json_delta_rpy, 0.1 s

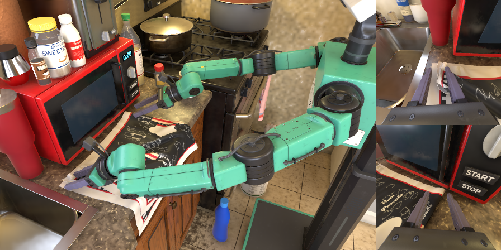R 703 148 29, 80 42 -43, 47 -89 0, 46. L 696 503 19, 82 14 -56, 18 -98 0, 34. Camera 202 842 622, 31 -72 -62, -92 -39 0

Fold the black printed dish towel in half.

{"right": {"position": {"x": 1.4, "y": 1.3, "z": -1.6}, "rotation": {"roll": 0.2, "pitch": -0.6, "yaw": -0.1}}, "left": {"position": {"x": -0.4, "y": 3.2, "z": -0.1}}}
